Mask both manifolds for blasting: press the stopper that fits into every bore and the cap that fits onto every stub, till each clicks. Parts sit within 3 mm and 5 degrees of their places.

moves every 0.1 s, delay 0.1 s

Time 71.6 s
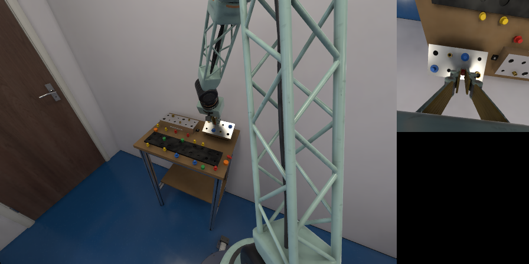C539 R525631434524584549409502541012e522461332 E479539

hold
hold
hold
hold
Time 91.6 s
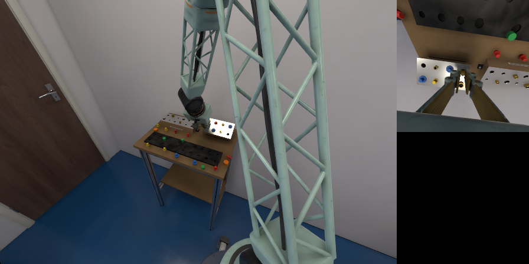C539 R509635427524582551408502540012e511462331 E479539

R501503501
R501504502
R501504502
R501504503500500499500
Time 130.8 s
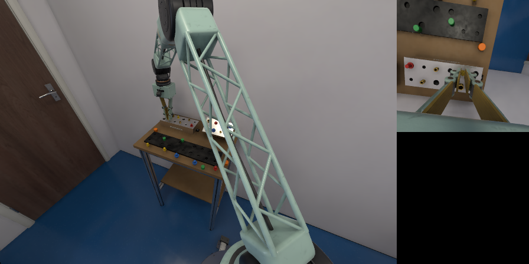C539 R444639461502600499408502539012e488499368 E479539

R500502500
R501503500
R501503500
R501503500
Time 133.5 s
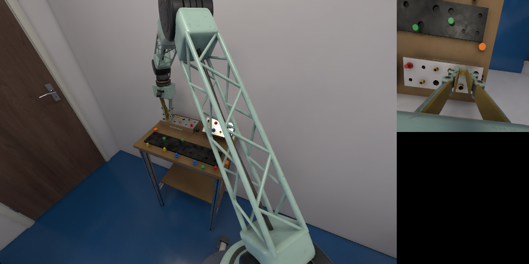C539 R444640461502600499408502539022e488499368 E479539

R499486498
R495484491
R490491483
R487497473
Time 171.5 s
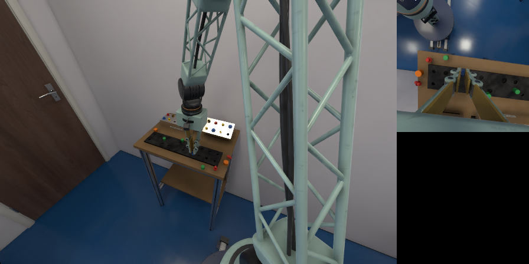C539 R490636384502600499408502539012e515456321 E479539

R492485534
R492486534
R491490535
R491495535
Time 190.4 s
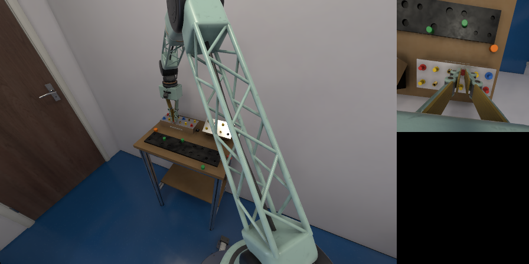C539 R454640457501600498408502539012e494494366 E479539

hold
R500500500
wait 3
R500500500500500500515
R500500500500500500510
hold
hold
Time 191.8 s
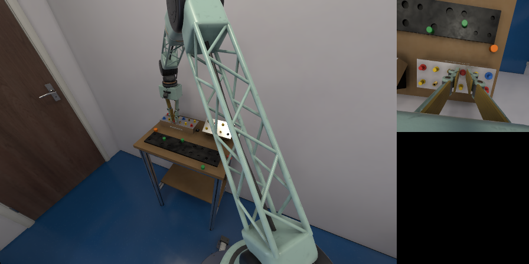C539 R455638457502600498408502540022e495493365 E479539

R500480500
R499482500
R500487500
R500494500
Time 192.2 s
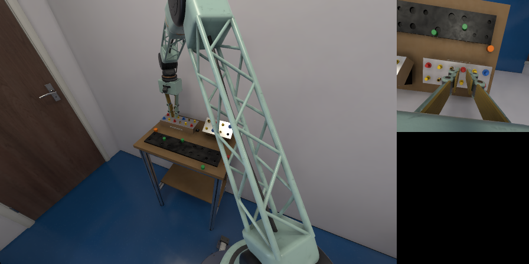C539 R455630457501600499408502540022e496490363 E479539

hold
hold
hold
B499501500
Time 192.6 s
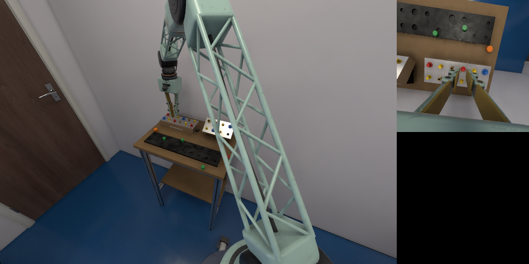C539 R455629457501600498408502540022e496490363 E479539

B493507500
B483517500
B473527500
B468531500
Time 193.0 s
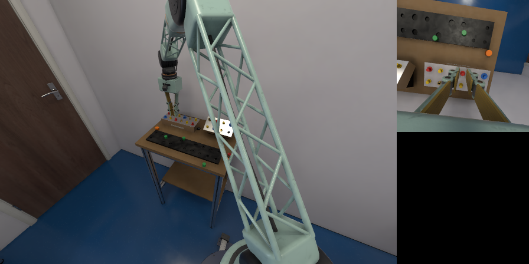C539 R455629457501600498408502539022e496490363 E479539

B470529500
R500500500501500500500 B479522500
B490510500
hold
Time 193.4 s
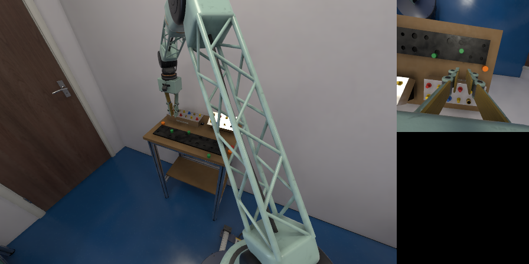C539 R455629457502600499408502539022e496489362 E479539

hold
hold
hold
hold
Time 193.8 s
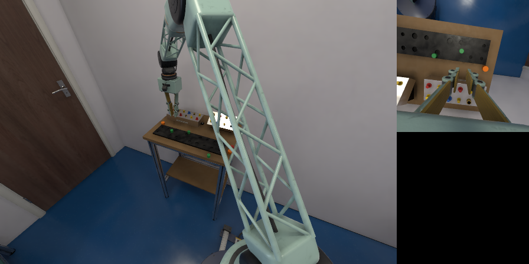C539 R455629457501600499408502540022e496489362 E479539

hold
hold
R508500495499502503500
R518501489498503506500
R529500484497505510500
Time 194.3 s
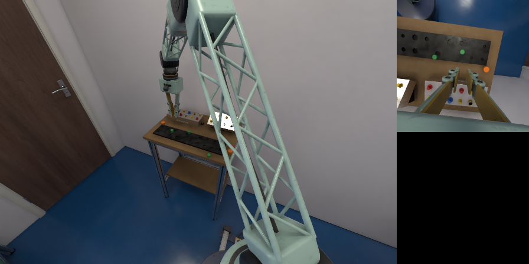C539 R458629455497600497409499542022e499487361 E479539

R534500480495507513500
R539498478494507515500
R540498478494508516500
R541499478494508516500
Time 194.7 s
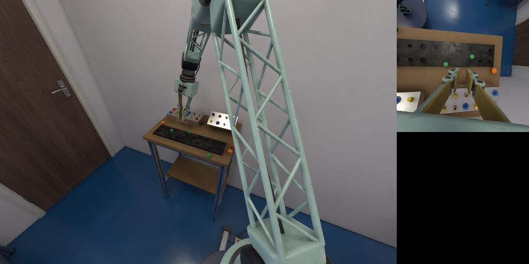C539 R475629446476597493416484552022e518479358 E479539

R541501478494508515500
R540502477493508515500
R541501476493507516500
R541501477493507516500
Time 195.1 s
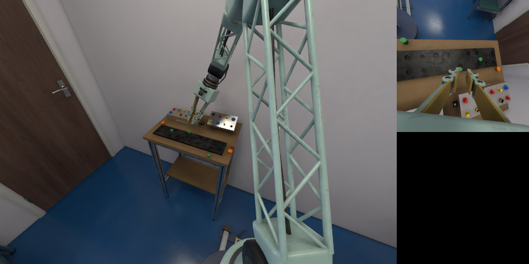C539 R492630436454588490429470563022e537476357 E479539

R540500477493507515500
R537501478493507515500
R536502479493507515500
R534504481493507515500
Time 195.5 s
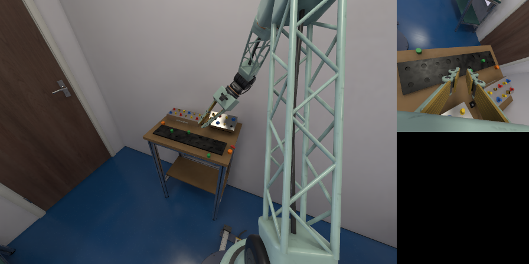C539 R509630426434574490445461574022e555477358 E479539

R532505482493507516500
R532506482494507516500
R532506482494507516504
R531505483494507515500
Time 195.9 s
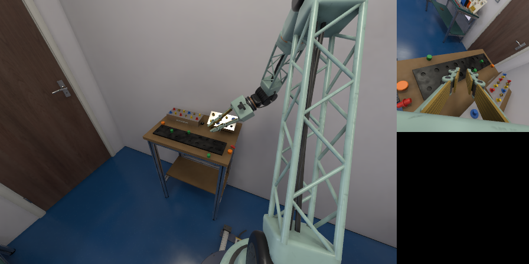C539 R523632418417556494465456583022e575485363 E479539

R531505482494507515500
R532505481494507516500
R532506481494507516500
R532506482494507516500
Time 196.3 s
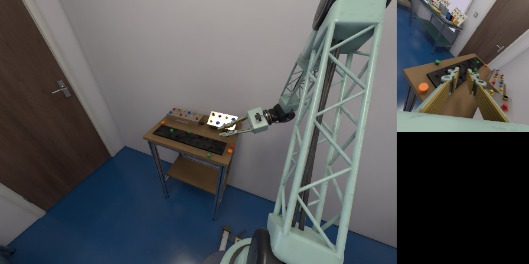C539 R537635410407536502486458589026e596496366 E479539

R530507483494506516500
R528510485494506516500
R524514488494507516503
R522517489494507516503
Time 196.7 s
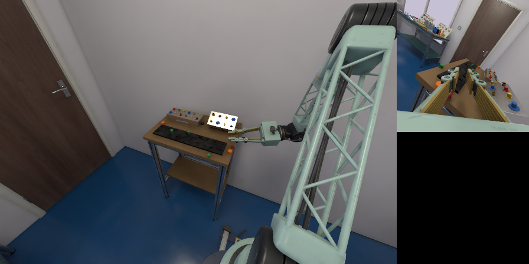C539 R550639404402513511506465593026e617513369 E479539

R520519490495507515503
R519520491495507515495
R518520491495507516500
R518520491495507516500
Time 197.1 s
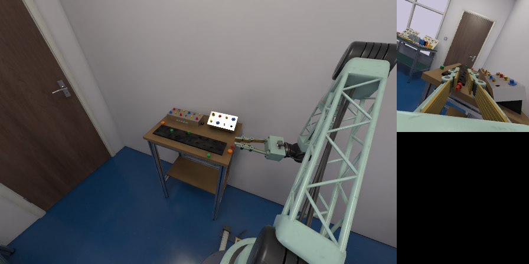C539 R558647399403492522524476594024e634536373 E479539

R518519490495508515500
R517518491495508515500
R515517492495508515500
R506515497496506512500
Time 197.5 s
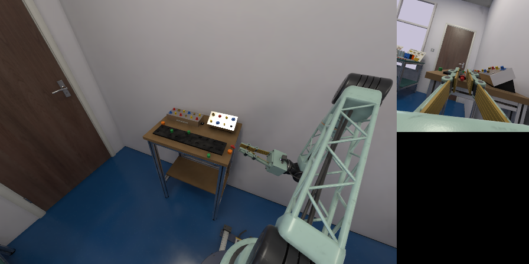C539 R566655395411473535539490591024e647561372 E479539

R497510501497505510500
R489506505497503507500
R488503506498502504500
R492501504
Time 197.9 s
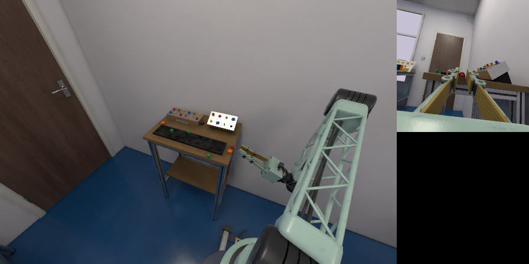C539 R563658397416465541545499590024e646572377 E479539

R498501502500501501500
hold
hold
hold
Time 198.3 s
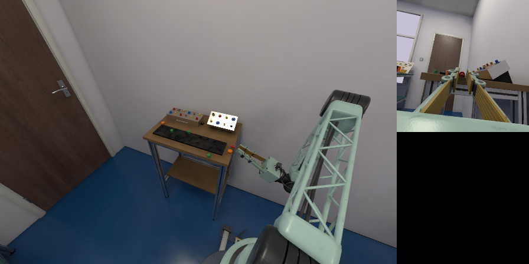C539 R562659397417464542545499589024e645573378 E479539

R498499500
R495498501
R494498502
R495498502
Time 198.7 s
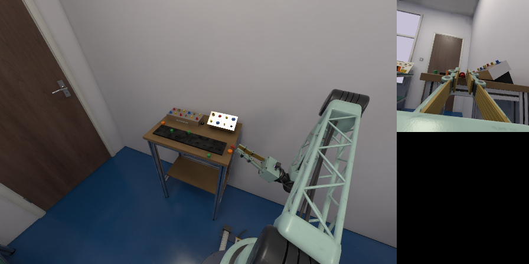C539 R560658398417464542545499589024e644572379 E479539

R495498502
R495498502
R496499502
R496499502
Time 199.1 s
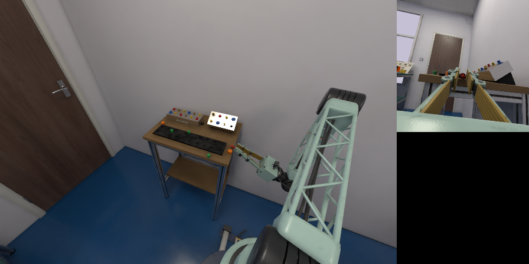C539 R558657399417464542545499589024e642571381 E479539

R496499503
R496499503
R497500501
R499501500
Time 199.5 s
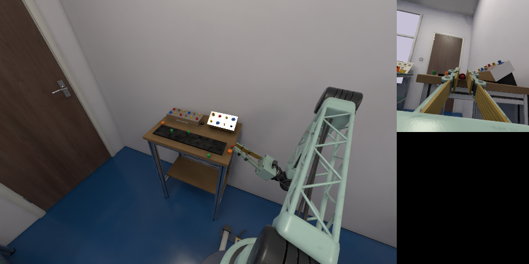C539 R557657400417464542545499589024e640571382 E479539

R500501500
hold
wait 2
R500501500
hold
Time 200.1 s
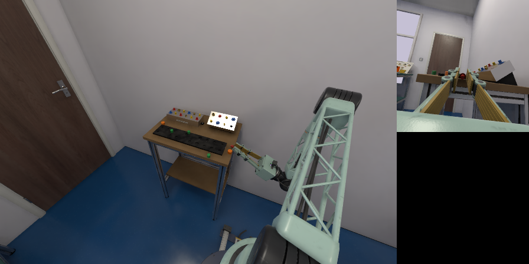C539 R557657400417464542545499589024e640572382 E479539

hold
hold
R500501500
hold
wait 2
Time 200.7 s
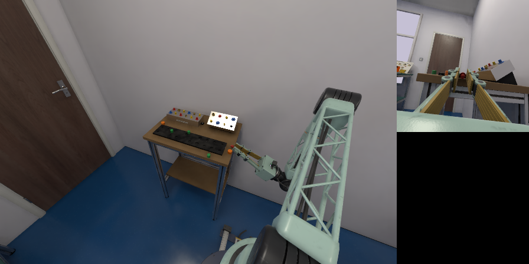C539 R557658400417464542545499589024e640572382 E479539

R500500500500500500486
hold
hold
hold
hold
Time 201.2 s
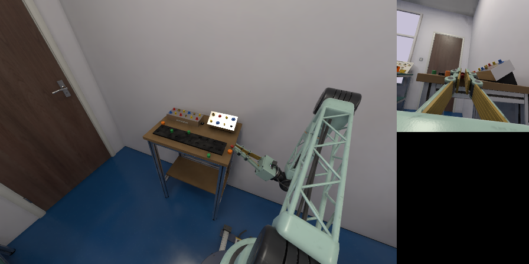C539 R557658400417464542545499589012e640572382 E479539

hold
R500492500
R500485501500500499500
R499483501501498495500
R500485503501497491500
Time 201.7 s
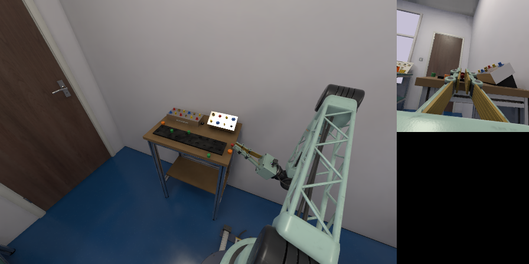C539 R556653400415466541545497589012e639564381 E479539

R499488504502496488500
R499491504502495485500
R499493505502494484500
R499493505503494484500
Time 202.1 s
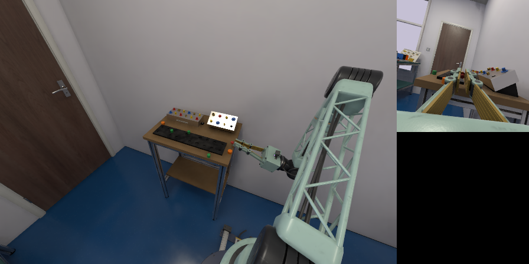C539 R556648402408483534536486592012e636545376 E479539

R499494505502495484500
R499493504502495483500
R499492504502495483500
R499493505502495483500
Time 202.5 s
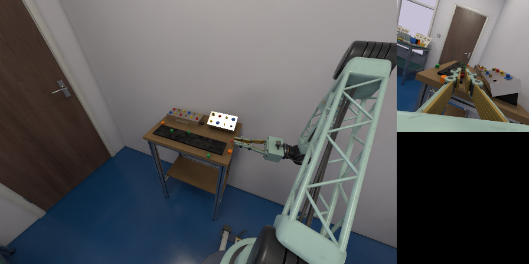C539 R556645404404504526524475594012e628524370 E479539

R499494505502495484500
R499493505503495484500
R500493505503495483500
R500493505502495483500
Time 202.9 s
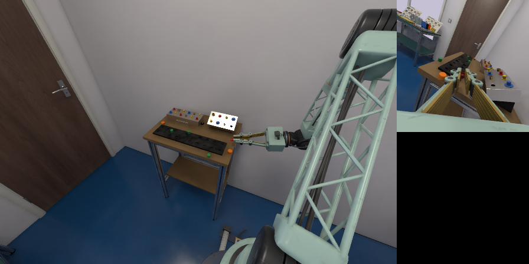C539 R556642406406526519510466594012e617506363 E479539

R499493505502495483500
R499493505502495484500
R499494505502495484500
R499495506502495483500
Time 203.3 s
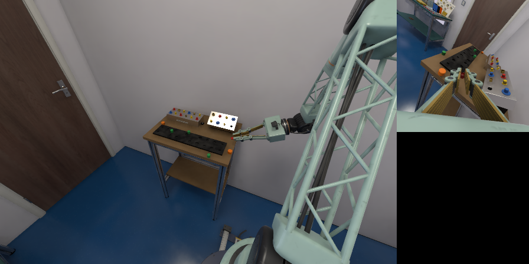C539 R555640408413548513494463593012e604491357 E479539

R498495506503495483500
R498496506503495483500
R497496506502495483500
R497495506502495483500
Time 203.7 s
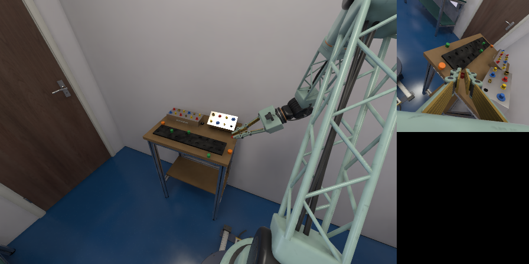C539 R555638411426567509477462590012e590479350 E479539

R498496506503495483500
R498496506503495484500
R498495506502496484500
R498496506502496483500
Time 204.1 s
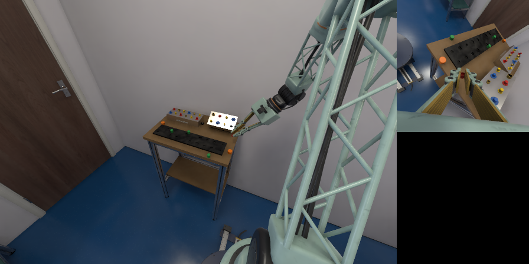C539 R554636414443582507462466586012e577471344 E479539

R497496506503495483500
R497496506503495483500
R497496505502495483500
R497496505502495483500
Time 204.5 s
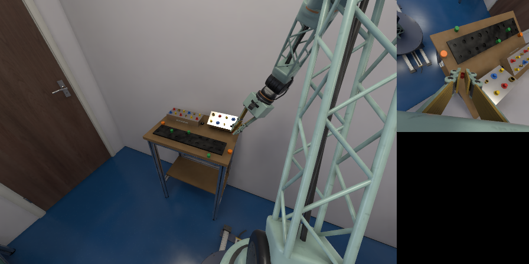C539 R553634416464593507448473581012e564464338 E479539

R498496506503495483500
R498495506503495483500
R498495505502495483500
R497496505502495483500
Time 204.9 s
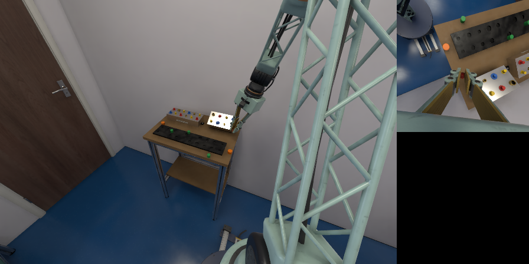C539 R552632419487599509436484575012e553460333 E479539

R497496505503495483500
R498497506503495484500
R498499507505494486500
R498501507507492488500
